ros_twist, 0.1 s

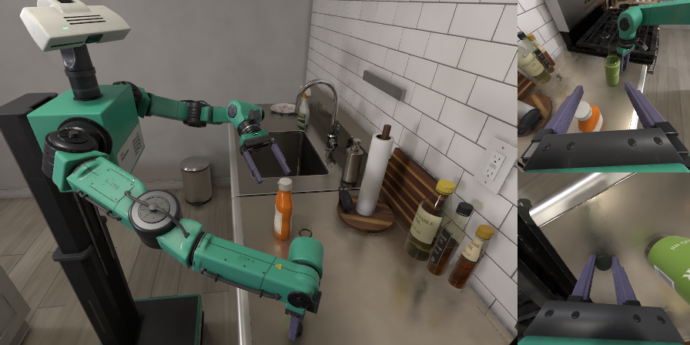R 540 -406 913, -1 1 -100, 50 87 0, 29. L 525 -106 1144, 35 -78 -52, -92 -40 -1, 80. Camera 411 -771 1563, 9 85 -52, 99 -11 1

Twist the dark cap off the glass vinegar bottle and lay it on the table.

right_twist: {linear: {x: 0.000, y: 0.000, z: -0.005}, angular: {x: 0.00, y: 0.00, z: 0.00}}
right_gripper: {position: 0.000}
left_twist: {linear: {x: 0.073, y: 0.228, z: -0.062}, angular: {x: 0.10, y: -0.05, z: -0.70}}
left_gripper: {position: 0.080}
